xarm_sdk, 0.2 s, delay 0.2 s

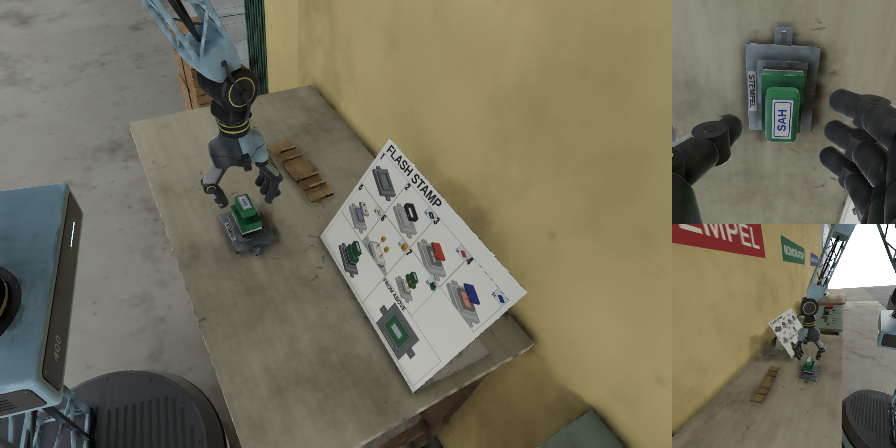R 468 312 925, 2 0 -100, 98 19 2, 74, tips 0 -50 175, 30 47 178, 0 48 178, -30 48 178. Base. Camera 423 -394 1616, 24 62 -75, 96 -28 8
arm.set_servo_cartesian([468.3, 311.6, 924.7, 179.1, 0.1, 101.1])
arm.set_gripper_position(414)
arm.move_thumb(0.0, -49.7, 175.3)
arm.move_index(30.3, 47.5, 177.8)
arm.move_middle(0.0, 47.7, 177.9)
arm.move_ring(-30.3, 47.5, 177.8)
base.move(0.0, 0.0, 0.0)

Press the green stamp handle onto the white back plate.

arm.set_servo_cartesian([467.9, 310.5, 969.8, 179.3, 0.3, 101.1])
arm.set_gripper_position(418)
arm.move_thumb(0.0, -50.1, 175.3)
arm.move_index(30.3, 47.9, 177.8)
arm.move_middle(0.0, 48.0, 178.0)
arm.move_ring(-30.3, 47.9, 177.8)
